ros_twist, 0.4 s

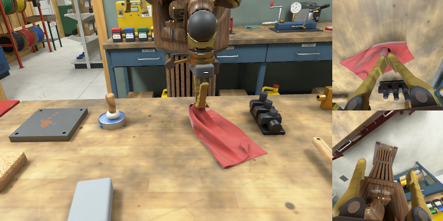R 364 20 296, 0 0 -100, 0 -100 0, 100. L 491 461 80, 0 0 -100, -58 -82 0, 2. Camera 967 849 382, -59 -66 -47, -73 68 -4

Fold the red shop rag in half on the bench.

right_twist: {linear: {x: 0.000, y: 0.000, z: 0.000}, angular: {x: 0.00, y: 0.00, z: 0.00}}
right_gripper: {position: 0.100}
left_twist: {linear: {x: 0.000, y: 0.000, z: 0.000}, angular: {x: 0.00, y: 0.00, z: 0.00}}
left_gripper: {position: 0.000}
